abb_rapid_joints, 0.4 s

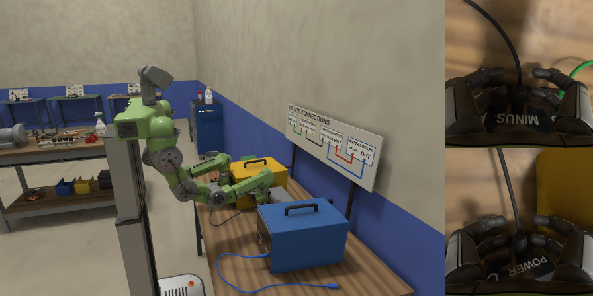R joints -15 21 26 54 159 120 69, 567 20 46, -4 34 -94, 4 94 34, 38, tips 18 -27 131, 18 27 131, -18 27 131, -18 -27 131. L joints -2 -32 60 80 54 -139 -27, 403 185 43, -1 -1 -100, -13 99 -1, 39, tips 18 27 131, 18 -27 130, -18 -27 131, -18 27 131. Torso joints 745. Base. Camera 112 -1139 877, 20 92 -35, 98 -22 -2
T_ROB_R: MoveAbsJ [-15.0,20.5,26.2,53.5,159.3,119.6,69.0], vmax, fine, tool0;
T_ROB_R: g_MoveTo 38.4;
T_ROB_R: Set_thumb [18.1,-27.0,130.8];
T_ROB_R: Set_index [18.4,27.3,130.5];
T_ROB_R: Set_middle [-18.4,26.8,130.7];
T_ROB_R: Set_ring [-18.4,-27.3,130.6];
T_ROB_L: MoveAbsJ [-2.0,-31.9,60.0,79.6,53.7,-139.0,-27.1], vmax, fine, tool0;
T_ROB_L: g_MoveTo 38.5;
T_ROB_L: Set_thumb [18.0,27.1,130.9];
T_ROB_L: Set_index [18.4,-27.4,130.3];
T_ROB_L: Set_middle [-18.4,-27.4,130.8];
T_ROB_L: Set_ring [-18.4,27.4,130.9];
Set_torso [745.0];
Set_base [0.0,0.0,0.0];

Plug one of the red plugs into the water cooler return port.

T_ROB_R: MoveAbsJ [-16.8,10.2,38.0,61.3,144.8,135.2,67.3], vmax, fine, tool0;
T_ROB_R: g_MoveTo 29.0;
T_ROB_R: Set_thumb [18.1,-22.8,128.9];
T_ROB_R: Set_index [18.4,21.3,128.5];
T_ROB_R: Set_middle [-18.4,19.6,128.7];
T_ROB_R: Set_ring [-18.4,-21.1,128.5];
T_ROB_L: MoveAbsJ [-2.8,-41.3,70.8,83.7,61.6,-149.5,-28.3], vmax, fine, tool0;
T_ROB_L: g_MoveTo 38.3;
T_ROB_L: Set_thumb [18.0,26.8,130.9];
T_ROB_L: Set_index [18.4,-27.6,130.2];
T_ROB_L: Set_ring [-18.4,27.1,130.9];
Set_base [0.1,0.0,0.0];
